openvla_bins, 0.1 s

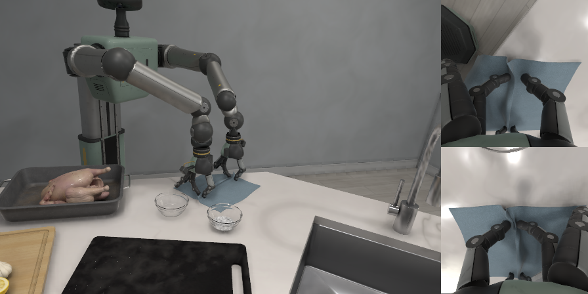R -71 166 1135, -3 94 34, -80 -23 55, 9, tips 0 -15 143, 23 98 133, 0 11 144, -23 100 131. L 47 118 1280, -2 94 34, 80 21 -55, 16, tips 0 20 144, 23 -98 133, 0 -14 144, -23 -98 133. Camera 593, 7 -93 -37

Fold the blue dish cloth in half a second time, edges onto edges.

129 128 128 128 128 128 0 128 128 128 128 126 129 128 127 128 128 127 128 128 127 128 128 128 128 0 128 127 128 128 130 129 128 129 128 128 130 129
